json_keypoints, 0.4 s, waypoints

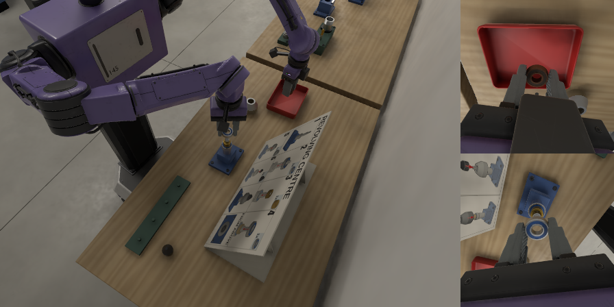R 514 13 160, 0 0 -100, -77 -64 1, 34. L 544 360 73, 0 -1 -100, 0 -100 1, 34. Base. Camera 790 -373 809, -29 43 -85, 80 60 3
{"right": {"points": [514.1, 13.8, 280.4, 534.3, 30.5, 160.2, 492.9, -3.7, 160.5]}, "left": {"points": [544.1, 361.1, 192.8, 543.9, 333.3, 73.0, 544.1, 386.9, 72.6]}, "base": [0.0, 0.0, 0.000]}

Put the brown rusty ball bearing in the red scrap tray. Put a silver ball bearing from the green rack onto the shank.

{"right": {"points": [514.2, 12.3, 277.7, 521.9, 18.9, 157.7, 506.1, 5.9, 157.7]}, "left": {"points": [543.4, 370.4, 178.6, 543.8, 360.2, 58.6, 543.9, 380.2, 58.6]}, "base": [0.2, 0.0, 0.000]}
